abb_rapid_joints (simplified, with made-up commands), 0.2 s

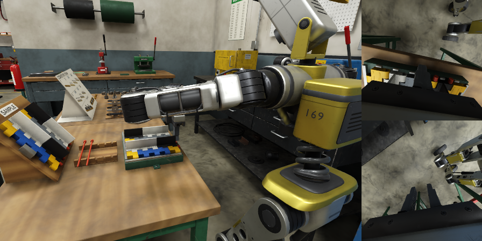R joints 85 64 -72 138 -81 101 9, 291 -216 153, 0 0 -100, -91 41 0, 28. L joints 64 66 -72 117 79 -89 -48, 376 275 40, 0 -2 -100, -99 14 0, 0. Torso joints 408. Base. Camera -355 612 412, 85 -41 -34, -43 -90 2
T_ROB_R: MoveAbsJ [85.4,64.1,-72.3,138.2,-81.2,100.6,9.0], v10, fine, tool0;
T_ROB_R: g_MoveTo 27.7;
T_ROB_L: MoveAbsJ [64.1,66.1,-72.4,117.5,78.9,-88.6,-48.0], v10, fine, tool0;
T_ROB_L: g_MoveTo 0.0;
Set_torso [407.8];
Set_base [0.0,0.0,0.0];

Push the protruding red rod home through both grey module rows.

T_ROB_R: MoveAbsJ [85.4,64.0,-72.3,138.2,-81.2,100.6,9.1], v10, fine, tool0;
T_ROB_L: MoveAbsJ [64.1,65.8,-72.4,117.5,78.4,-89.1,-47.7], v10, fine, tool0;
Set_base [0.2,0.2,0.0];
